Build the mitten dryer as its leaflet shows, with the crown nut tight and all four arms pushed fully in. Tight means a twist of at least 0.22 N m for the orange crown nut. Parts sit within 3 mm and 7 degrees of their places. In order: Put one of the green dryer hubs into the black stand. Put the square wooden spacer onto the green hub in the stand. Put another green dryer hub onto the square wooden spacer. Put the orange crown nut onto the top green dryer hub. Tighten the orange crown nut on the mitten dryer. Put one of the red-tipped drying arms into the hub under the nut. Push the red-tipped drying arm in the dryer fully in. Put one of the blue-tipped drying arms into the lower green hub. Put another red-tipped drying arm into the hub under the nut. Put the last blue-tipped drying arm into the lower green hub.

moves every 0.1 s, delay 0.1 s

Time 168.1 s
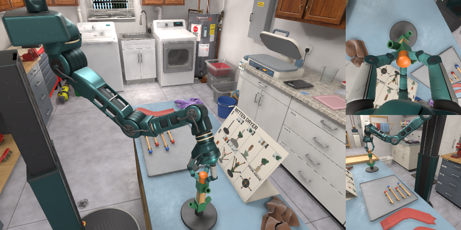C532 R530650384500600500453500588028t500478652i520511652m480511652e465617421

Rt500512495i485491493
R500499501500502500500i485491493
R500499500500511500500i485491493
R500499500500521500500
R500499501500526500500
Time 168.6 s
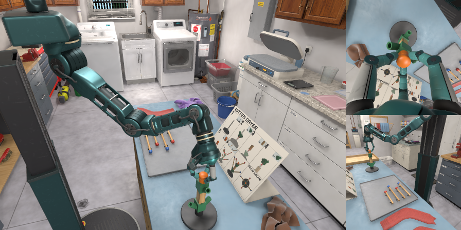C532 R530650384500600501467499594028t500478652i520511652m480511652e466615421

R500499501499526500500
R500499501499516500500t500513494i484490492m514492493
R500499501500506500500t500515494i482489491m516491492
Rt500515493i481488490m517491491
Rt500516493i480488490m517490491
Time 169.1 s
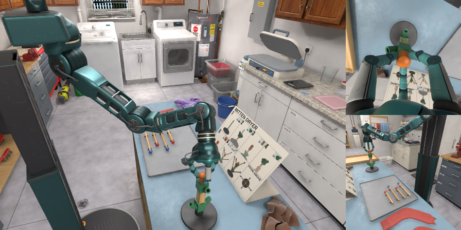C532 R530650384500600500492500600028t500478652i519511652m481511652e469612422

R500499500500501500500i481488490
R500499501500511500500i481488490
R499499501500522500500
R500499501500527500500
R500499501500526500500
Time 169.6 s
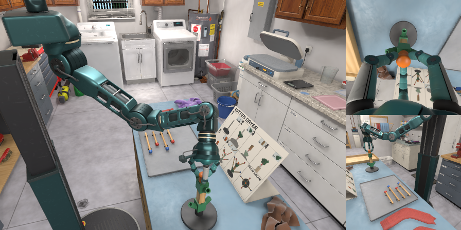C532 R530650384500600500523500597028t500478652i519511652m481511652e472608421

R500499501500516500500t500514494i483489491m516491492
Rt500516493i481488490m518490491
Ri481488490
Ri481488490
R500499501500502500500i481488490
R500499501500512500500t500511495i486491493m512493494
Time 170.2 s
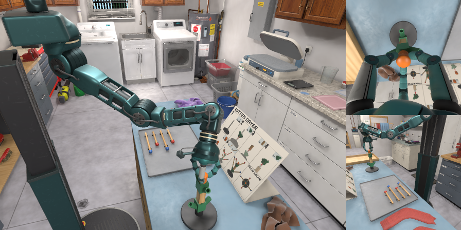C532 R530650384500600500533500595028t500478652i519511652m481511652e474604421

R500499500500522500500i487491493
R500500500500526500500t500512495i486490493m513493494
R500499500500525500500t500513494i484489492m514492493
R500499500500516500500t500514494i483489491
Rt500515494i483488491m516491492
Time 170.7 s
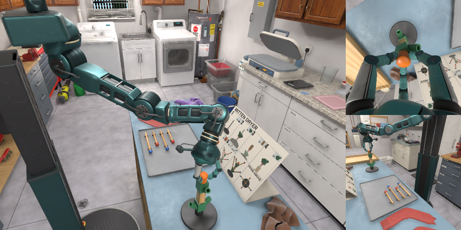C532 R530650384500600500565500576028t500478652i520511652m481511652e479592418

R500499500500501500500t500512495i485490493m513493494
Ri485490493
Ri485490493
Rt500509497i490493495m509495496
Rt500503499i496497499m503498499
R500500500t500499500i501500500m499500500
Rt500499500m499501500
Rt500498500i501501500m498501500
Rt500498500i502501500m498501500
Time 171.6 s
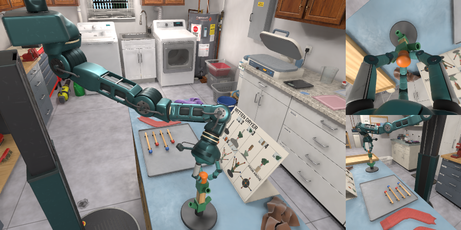C532 R530650384500600500567500574034t500475653i522513653m478513652e479591418

Rt500495500i505503500m496502500
Ri504502499
hold
hold
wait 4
R500500500500484500500
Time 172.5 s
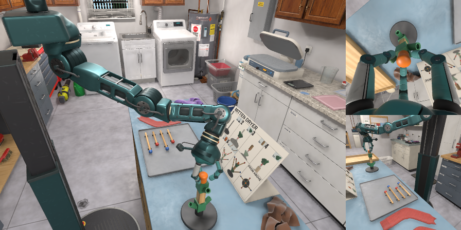C532 R530650384500600500567500574042t500471653i526515652m475514652e479591418

R500500500500468500500
R499500501500459500500
R500499501500452500500
R499500501500447500500
R499500500500446500500
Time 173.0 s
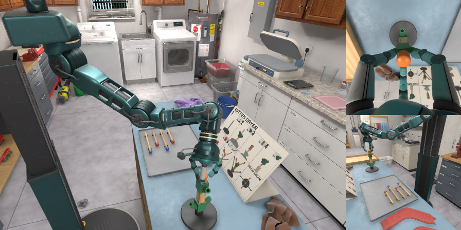C532 R531650384500600501505499600042t500471653i526515652m475515652e470611421

R499501499500445500500
R499501499500445500500
R499500500500452499500
R500500500500472499500
hold
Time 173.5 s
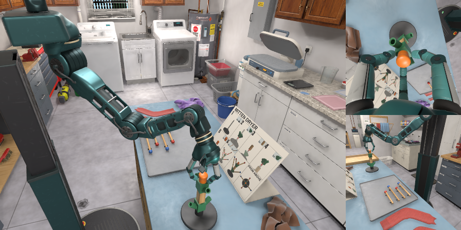C532 R530650384500600500423500564042t500471653i526515652m475515652e461620419

R500500500
hold
Rt500505499i497498500m503498500
Rt500506499i496498500m504498500
hold
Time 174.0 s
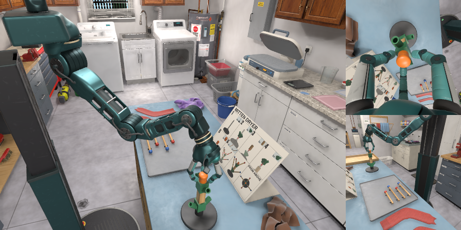C532 R530650384500600500421500562037t500474652i524514652m477513652e461620418

Rt500505500i496498500m504498500
Rt500502500i496498500m504498500
Rt500499500i496498500m500500501
Rt500501500i499500500m501499500
Rt500508497i492496496m509495496
Rt500513495i487493493m515491492
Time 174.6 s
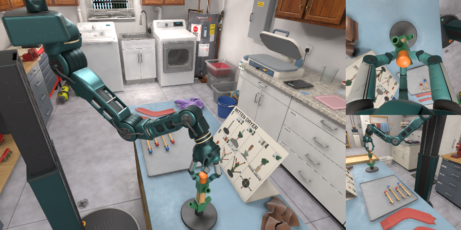C532 R530650384500600500421500562031t500477653i520512652m479512653e461620418

hold
Rm513492494
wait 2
R499500500500511500500
R499500500500523500500
R499500500500527500500
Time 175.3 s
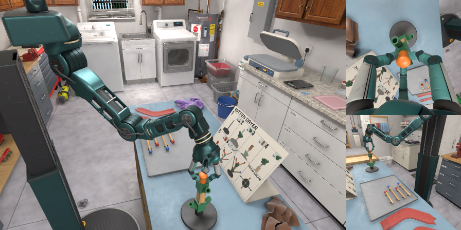C532 R530650384500600501432500574029t500478652i519511652m480512652e462619419

R500500500500526500500
R499500500499516500500
R499499500499506500500
hold
Ri488493494m514491493
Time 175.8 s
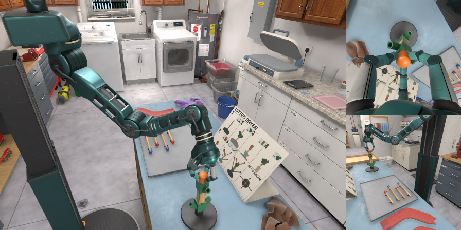C532 R530650384500600500453500588029t500478652i519511652m480512652e464618421

Ri489493495m513492494
Ri489493495m513492494
R499500500500506500500i489493495m513492494
R499500500500517501500t500511495i488492494m514491493
R499499500500525501500m514491493
R499499500500527500500m514491493
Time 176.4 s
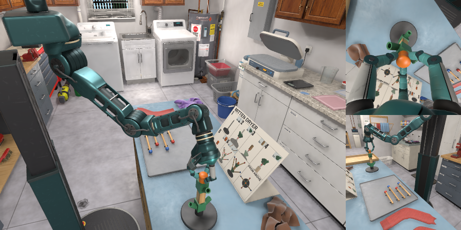C532 R530650384500600500467500595029t500478652i519511652m480512652e467615421

R499499500500521500500t500513495i486491493m516490492
R499499500500510500500m515490492
R499499500500503500500t500510496i489493495m513491494
Ri489493495m513491494
Rt500511495i488492494m514491493
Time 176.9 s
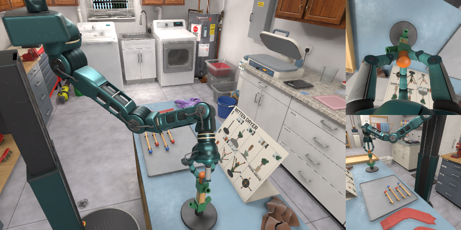C532 R530650384500600500492500600029t500478652i520511652m480512652e469612422

R499499500500506500500t500513495i486491493m516489492
R499499500500517500500i486491493m516489492
R499500500500524500500i486491493m515489492
R500500500500527500500t500513494i485491492m516489491
R499499500500521500500m516489491
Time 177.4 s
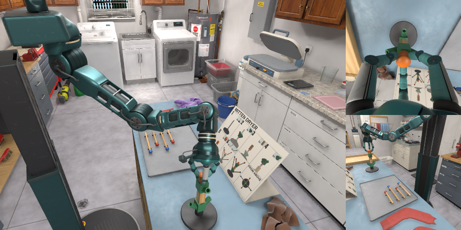C532 R530650384500600500523500597028t500478652i519511652m480512652e473607421

R499499500500510500500t500511495i488492494m513490493
Rt500510496i489493495m513491494
Ri489493495m513491494
Ri489493495m513491494
R500500500500506500500i489493495m513491493
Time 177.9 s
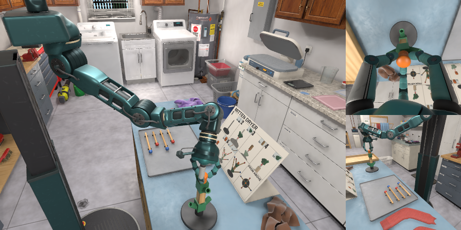C532 R530650384500600500532500595029t500478652i520511652m480512652e474605421

R500500500500517500500t500512495i487492494m515490492
R500499500500525500500t500510496i489493495m513491493
R500499500500528500500i489493495m512491494
R500499500500521500500i489493495m512491494
R500499500500510500500i488493495m512491494
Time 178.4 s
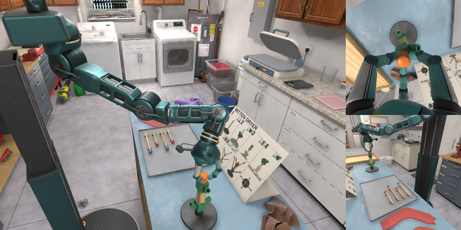C532 R530650384500600500565500576029t500478652i520511652m480511652e479593418

Rm512491494
Rm512491494
Rm512491494
Rt500505498i494496497m506495497
Rt500501500i499500500m501500500
R500500500500501500500t500499500i501500500m499500500
Rt500498500i501501500m499501500
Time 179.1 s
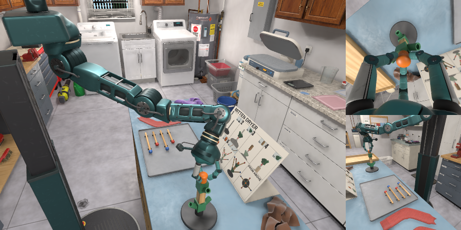C532 R530650384500600500567500574031t500477653i521512652m479512653e479592418

Rt500498500i502501500m498501500
Rt500497500i502501500m498501500
Rt500496500i504502500m496502500
Rt500496500
Rm498501500
hold
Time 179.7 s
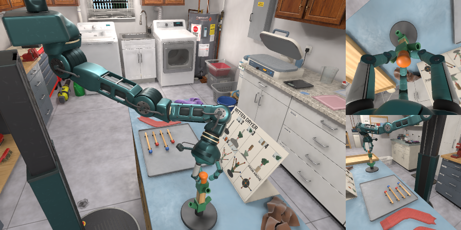C532 R530650384500600500567500574042t500471653i525515652m475515653e479591418

hold
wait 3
R500500500500483500500
R500500500500466500500
R499500501500457500500
R500499501500451500500
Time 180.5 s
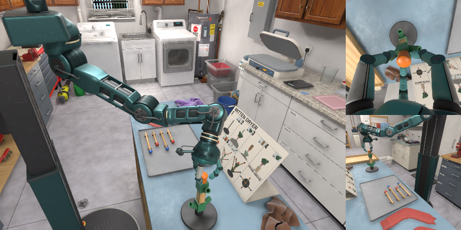C532 R530650384500600501524499597042t500471653i525515652m475515653e474604421

R499500501500447500500
R499501500500445500500
R499501499500445500500
R499500499500445500500
R499500499500453499500
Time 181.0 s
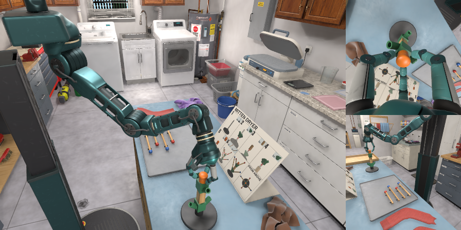C532 R530650384499600500437499578042t500471653i525515652m475515653e463618420

R500500499500474499500
hold
hold
hold
Rt500505500i496498500m504498500
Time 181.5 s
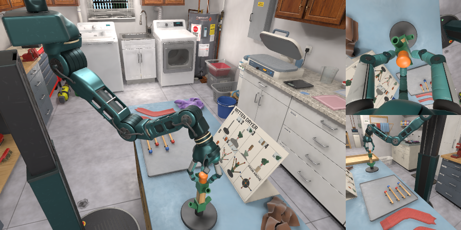C532 R530650384500600500421500561042t500471653i525515652m475515653e461620418

Rt500506500m505497500
Rt500506500i496498500
Rt500506500i496498500m505497500
Rt500501500i496498500m501500500
Ri496498500
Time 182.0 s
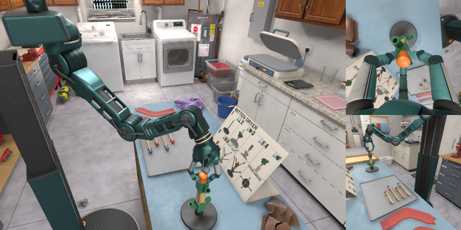C532 R530650384500600500421500562032t500476653i521512653m478513653e461620418

Rt500505498i497498499m505497498
Rt500511495i491495495m513493494
Rt500514494i487492493m516490492
Rt500513495
Rm515491493
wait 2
R499499500500511500500
R499499500500523500500
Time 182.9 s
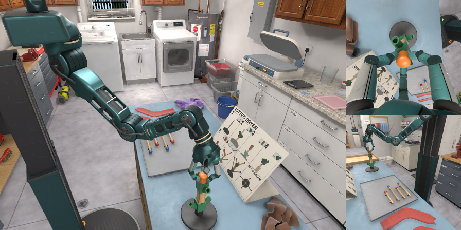C532 R530650384500600500422500563029t500478653i519511652m480512652e461620419

R499499501500527500500
R499499500500526500500
R499499500499516500500
R500499500499506500500
hold
